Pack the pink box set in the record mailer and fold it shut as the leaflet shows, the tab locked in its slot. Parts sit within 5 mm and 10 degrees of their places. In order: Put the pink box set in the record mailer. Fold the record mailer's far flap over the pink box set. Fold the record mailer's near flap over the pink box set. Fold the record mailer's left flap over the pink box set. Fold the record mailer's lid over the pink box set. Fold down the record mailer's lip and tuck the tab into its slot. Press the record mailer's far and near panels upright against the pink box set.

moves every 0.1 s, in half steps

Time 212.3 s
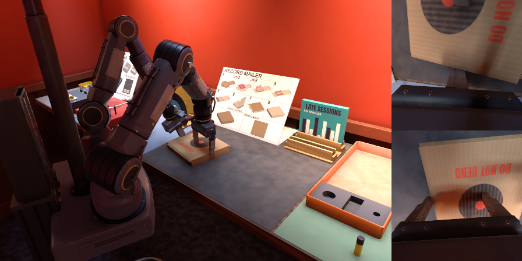C526 R498649512497600505444495583103e480541451 L476654546534594511424534444000e428527530

R498508499 L498500499493502496500
R498506499500500500500 L492498508488502493500
R499506496 L485498514485500489500
L484496518483500488500
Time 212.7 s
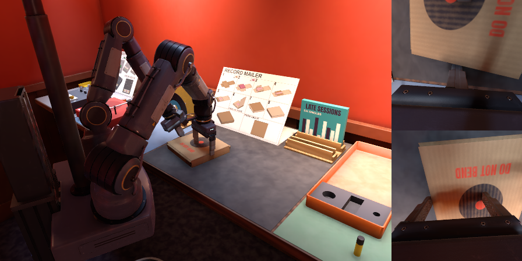C526 R498649512496600506444493583104e481541450 L475654548538592504425533442000e420529540

L486496518480500486500
L488494517478500487500
L489494515478500485500
L492494508485500489500
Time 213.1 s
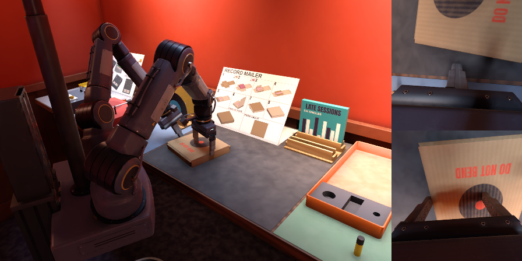C526 R498649512497600506444493583104e481541450 L472654551546588491428531438000e402536554

hold
L501498498500500498500
hold
hold
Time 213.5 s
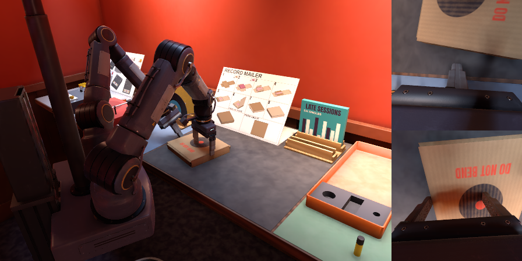C526 R498649512497600506444493583104e481541450 L472653552548587489429531437000e399538556

R499492496 L503474497
R496480493500500498500 L514452497500500502500
R474474484501500496500 L535446494500502510500e527466459
R447480476502502491500 L557458489501504520500e560476465
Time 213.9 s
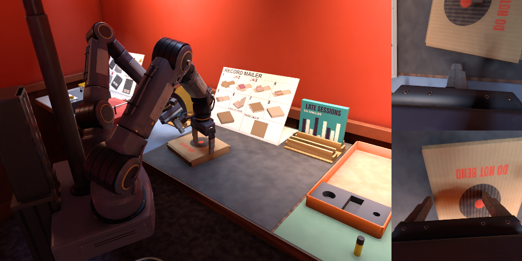C526 R496646511498600506444494583104e479538449 L475646552546588488428529437000e400533550

R423490471503500487500 L578474483503506530500e595492475
R413498469503500485500 L588492481504506536500e618506478
R403502465503500485500 L596500479505506540500
R408504466503502487500 L594502480505506540500
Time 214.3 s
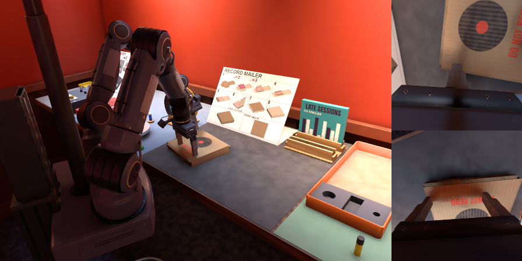C526 R479645505508599508444498583104e464530447 L493644549523597489420512441000e422534545

R419510472503500487500 L596500479505506538500
R435520478504500489500 L594502480505506538500
R467530489 L584508480504506534500
R493532497 L564520483503504528500
